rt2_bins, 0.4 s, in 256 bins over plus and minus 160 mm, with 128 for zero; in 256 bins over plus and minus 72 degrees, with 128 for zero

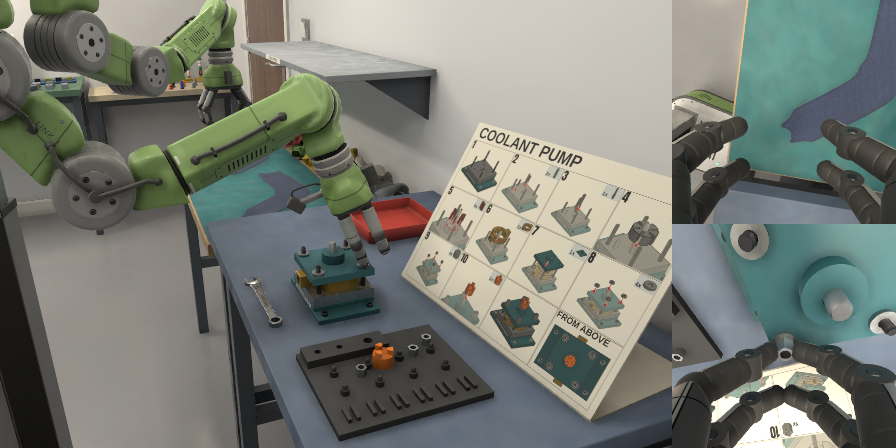R 539 -85 95, 37 -1 -93, 2 100 0, 8, tips 18 -11 146, 18 13 146, -18 6 144, -18 -6 144. L 296 561 170, 0 0 -100, 92 39 0, 55, tips 19 35 146, 18 -36 146, -18 -35 147, -18 35 146. Base. Camera 369 -899 481, 13 92 -38, 99 -14 -1

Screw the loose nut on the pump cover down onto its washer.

0 123 120 128 128 128 44 255 128 128 128 128 128 128 128 129 128 128 127 128 128 128 128 128 128 128 144 128 128 128 128 128 128 128 128 128 128 128 128 128 128 128
